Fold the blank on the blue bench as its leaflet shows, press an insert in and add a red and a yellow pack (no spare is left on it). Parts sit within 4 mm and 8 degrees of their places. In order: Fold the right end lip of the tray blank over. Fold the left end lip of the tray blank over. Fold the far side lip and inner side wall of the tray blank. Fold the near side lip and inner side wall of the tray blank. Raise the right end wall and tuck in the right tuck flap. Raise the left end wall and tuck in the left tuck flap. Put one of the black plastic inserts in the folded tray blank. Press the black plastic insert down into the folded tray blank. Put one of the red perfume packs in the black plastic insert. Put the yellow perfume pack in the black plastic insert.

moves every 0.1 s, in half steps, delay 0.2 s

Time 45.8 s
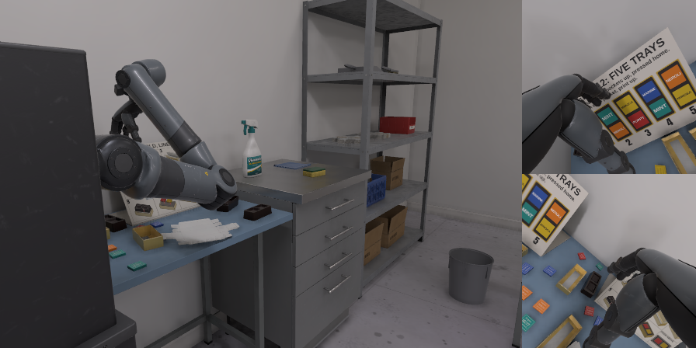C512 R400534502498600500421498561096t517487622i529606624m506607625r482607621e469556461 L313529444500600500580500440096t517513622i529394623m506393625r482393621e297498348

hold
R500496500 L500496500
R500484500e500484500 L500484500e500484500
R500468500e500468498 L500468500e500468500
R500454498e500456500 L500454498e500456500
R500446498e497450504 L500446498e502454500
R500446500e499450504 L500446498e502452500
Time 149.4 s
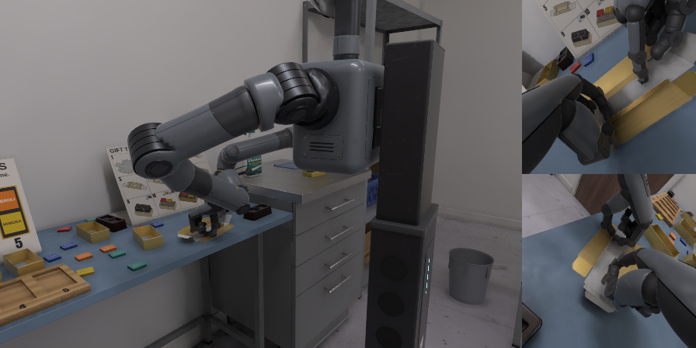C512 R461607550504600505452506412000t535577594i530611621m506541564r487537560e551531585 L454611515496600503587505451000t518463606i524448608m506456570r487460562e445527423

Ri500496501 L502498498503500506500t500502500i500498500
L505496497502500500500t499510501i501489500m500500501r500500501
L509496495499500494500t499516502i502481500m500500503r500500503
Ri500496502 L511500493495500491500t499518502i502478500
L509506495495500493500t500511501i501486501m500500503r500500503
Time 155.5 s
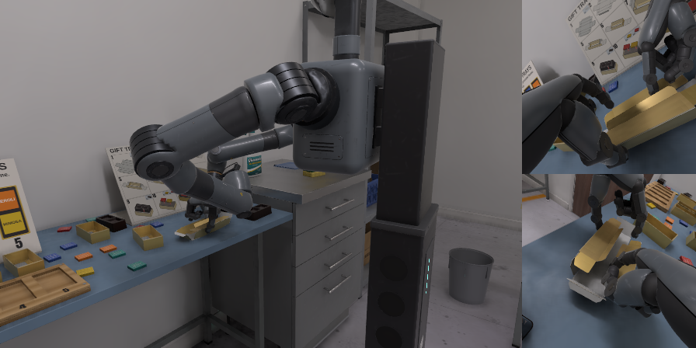C512 R458607552524597491445506416000t535577595i530612620m506541564r487537560e539532579 L448601519468593517583536457038t517491623i527417624m506456573r487460565e446529424

L502514498508494517500t500501498i500500497m500500501r500500501
L503510496506490513500t500497494i500505493m500500501r500500501
Ri499494502 L505510497t500492492i499508492m500500501r500500501e506514513
L506508499500498500500t500490495i499509496
L506508499497500494500t500491498i499508499
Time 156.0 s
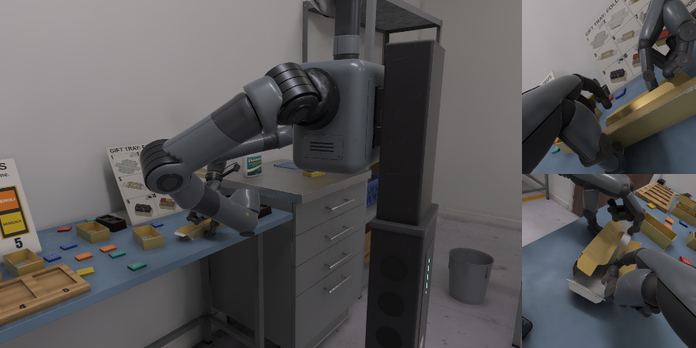C512 R458607552524597491445505416000t535577595i530611620m506541564r487537560e539532579 L447604519451584523576554464032t517487613i527422613m506456575r487460567e449537427

Ri499494503 L506508497494498487500t500489499i499511499
L503508496491494479500i499511500
Ri499493503 L500506500488492470500t500494500i499505500
Ri499494502 L498504502488494472500t500495500i500504500
Ri499493502 L498504502491498477500t500495500i500503500e492484497
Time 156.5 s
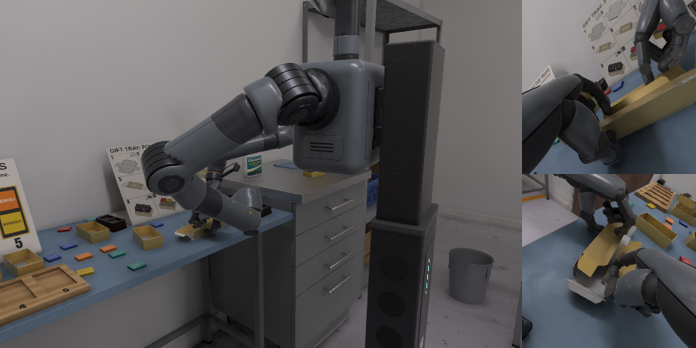C512 R458607552524597491445505416000t535577595i530611621m506541564r487537560e539532579 L449606518458589519582546465009t517472608i525437609m506456575r487459567e449537427

L498502500493500481500t500503499i500504498m500500499r500500499
Ri499494502 L498502500491500481500t501501498i500506497m500500497r500500497
L500504502490500472500t501494496i499512494
L498504502488500468500t501491497m500500497r500500497
Ri499493502 L498502502490500472500t501492497m500500497r500500497
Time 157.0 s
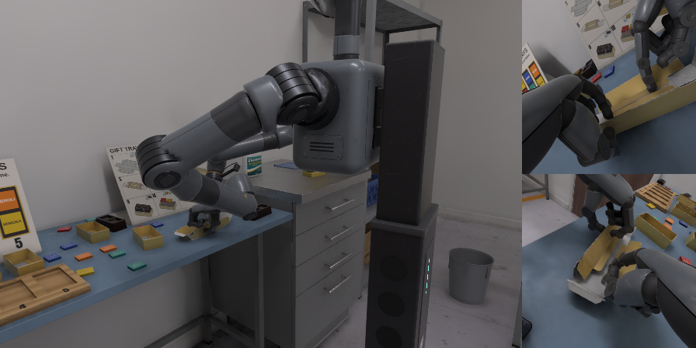C512 R458607552524597491445505416000t535577595i530610621m506541564r487537560e539532579 L450607517478597509590523463003t517470607i525444607m506456574r487459566e448533426

L500500502491500479500t501493498i500505499m500500497r500500497e492482501
L500500502496500487500t501493498m500500497r500500497
R503512505 Lt501493498i500507498m500500497r500500497
L500502500t501492497i499508497m500500497
Li499509496m500500497r500499497
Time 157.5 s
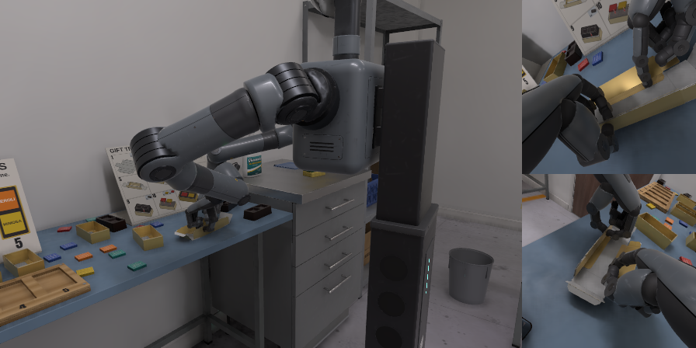C512 R458607552524597491445505416000t535577595i530610620m506541564r487537560e539532579 L451607517500600501593500463000t518464606i524450606m506456569r487459561e446529425

Lt501491496m500500497
Lt501494497i500506496r500500499
Ri499492503 L496502499501502508500t501498499i500502499m500500501r500501501
L494502501504502515500t501500500i500500499m500500502r500501502
L494500499508504517500t500501500i500499500
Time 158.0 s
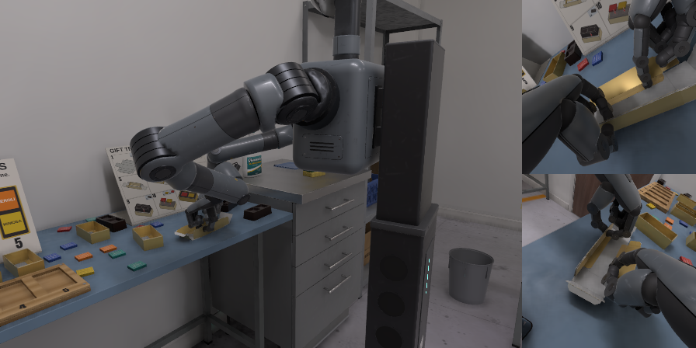C512 R458607552524597491445505416000t535577595i530611620m506541564r487537560e539532579 L451607518500600501593500463000t517464606i524451608m506456565r487458558e446529425

L496502499508508517500t500499500
Ri499491503 L500504498506514515500t500500499
L504502499506518513500t500503500i500497500
L515494496507516511500t500510500i501486500m500500503r500500502e498492488
L516478498505514509500t500517501i502479500m500500505r500500505
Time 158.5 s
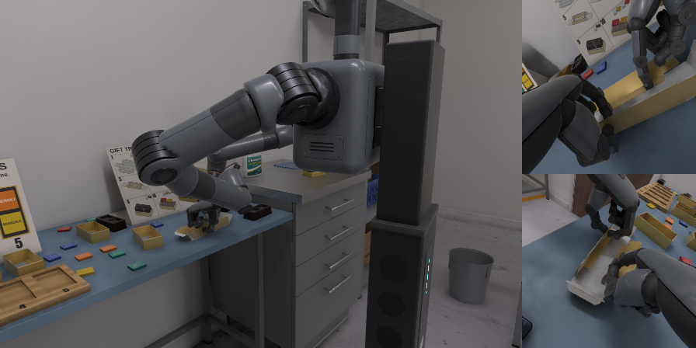C512 R458607552524597491445505416000t535577595i530611620m506541564r487537560e539532579 L450607518487599506590514458000t517465607i524450608m506456567r487460559e447531424

L494446513503514506500t500516501i502479501m500500506r500500505
L472428526502514502500t499511502m500500505r500500504
L475448523502508500500t500504501r500500503e486462496
L491482509t500500499m500500502
Lt500499499
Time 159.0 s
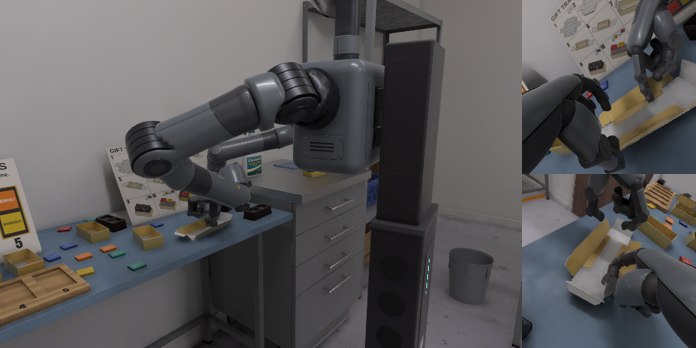C512 R458607552524597491445505416000t535577595i530610621m506541564r487537560e539532579 L451599519480597513581524447024t517482607i526428608m506456572r487460564e445525420

Ri499491503
hold
hold
hold
Ri499491502
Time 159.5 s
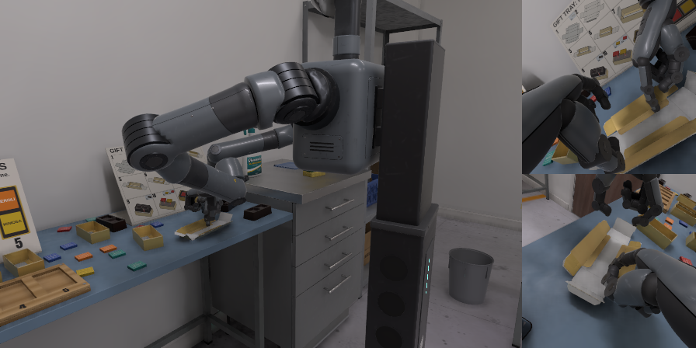C512 R458607552524597491445505416000t535577595i530610621m506541564r487537560e539532579 L449595520480597514580524445027t517483607i527425609m506456575r487460566e444523420

Lt500501502i500498503m500500502
Lt500506509i501490511m500498515
Lt500516515i502479515m500485536
Ri499490503 Lt500523512i502474510m500453545
Lt500523505i501484504m500441532
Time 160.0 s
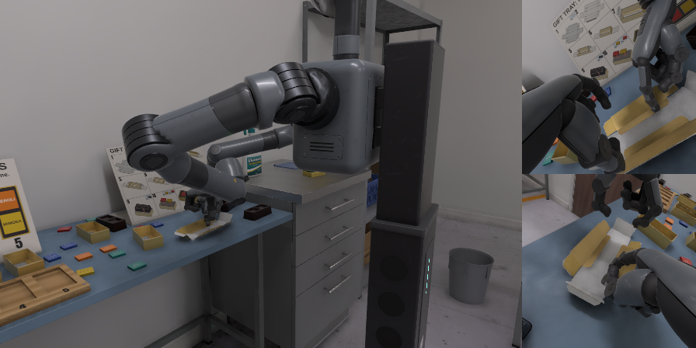C512 R458607552524597491445505416000t535577595i530610620m506541564r487537560e539532579 L449595520480597514580524445030t517485611i527421614m506457579r487460566e444523420

Ri499489503 Lt500514500m500458512
Li500498499m500477500
Ri499489504
Ri499489504 Lm500495500
hold
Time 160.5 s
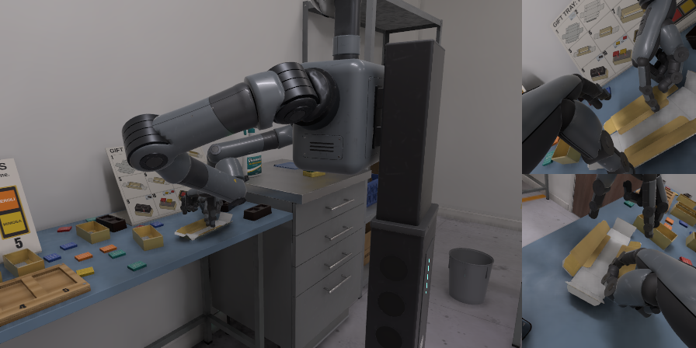C512 R458607552524597491445505416000t535577595i530610620m506541564r487537560e539532579 L449595520480597514580524445096t517512622i529396624m506398624r487460566e444523420

Ri499490503
R503504505 L498514502
R503492505 L500532502
R508490503510502503500i499492502 L500536500
R517492494516502516500i500495502 L500526500
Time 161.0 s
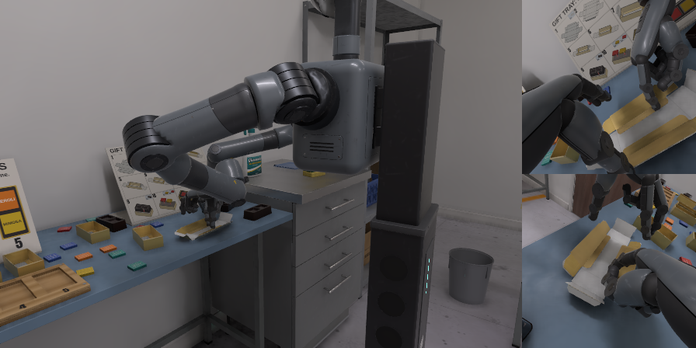C512 R458606552524597491445506416000t535577595i529606622m506541564r487537560e539532579 L448597521480597514580524445096t517513622i529398625m506393624r487460566e444523421

R526494485519502525500i501507498e560484536 L500518500500502502500
R528496484519500527500i501509497 L502516498
R520504487513500520500i501509497 L494514503498500498500
R509518493 L480510511495500491500
R500518498502500502500 L473506517492500487500
